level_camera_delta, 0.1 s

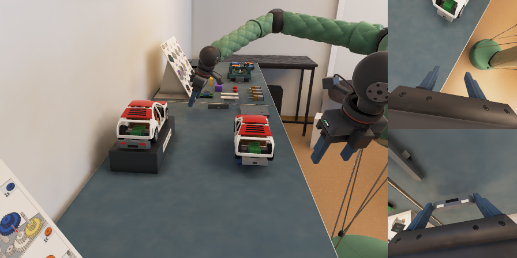R 3 430 1406, -31 94 13, -26 5 -96, 97. L 292 311 620, -8 90 43, 98 0 20, 60. Camera 1336, 0 38 93, 100 -1 0

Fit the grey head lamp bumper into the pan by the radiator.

R517499482499483495490 L500500500500500500500
